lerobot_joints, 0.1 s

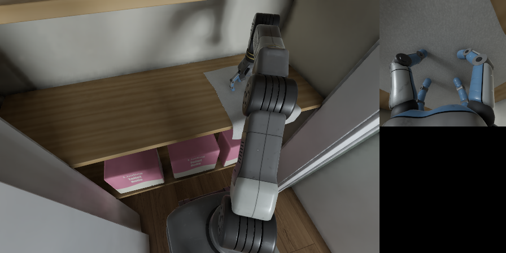R joints 27 45 48 0 86 -24, 456 -225 863, 1 0 -100, 100 -5 1, 75, tips 0 -46 123, 44 0 123, 0 43 123, -45 0 123. Torso joints 32. Camera 9 128 1338, 55 -16 -82, -28 -96 0
{"j1.pos": 27.4, "j2.pos": 44.9, "j3.pos": 48.4, "j4.pos": 0.2, "j5.pos": 86.4, "j6.pos": -24.4, "grip.pos": 59, "thumb_x.pos": 0.0, "thumb_y.pos": -45.8, "thumb_z.pos": 123.3, "index_x.pos": 43.6, "index_y.pos": 0.0, "index_z.pos": 122.7, "middle_x.pos": 0.0, "middle_y.pos": 42.5, "middle_z.pos": 123.0, "ring_x.pos": -45.2, "ring_y.pos": 0.0, "ring_z.pos": 122.8, "t1.pos": 32.3}

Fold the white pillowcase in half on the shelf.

{"j1.pos": 27.1, "j2.pos": 45.6, "j3.pos": 48.0, "j4.pos": 0.1, "j5.pos": 86.0, "j6.pos": -23.9, "grip.pos": 60, "thumb_x.pos": 0.0, "thumb_y.pos": -44.9, "thumb_z.pos": 123.3, "index_x.pos": 44.9, "index_y.pos": 0.0, "index_z.pos": 123.2, "middle_x.pos": 0.0, "middle_y.pos": 44.8, "middle_z.pos": 123.6, "ring_x.pos": -45.2, "ring_y.pos": 0.0, "ring_z.pos": 123.6, "t1.pos": 32.1}
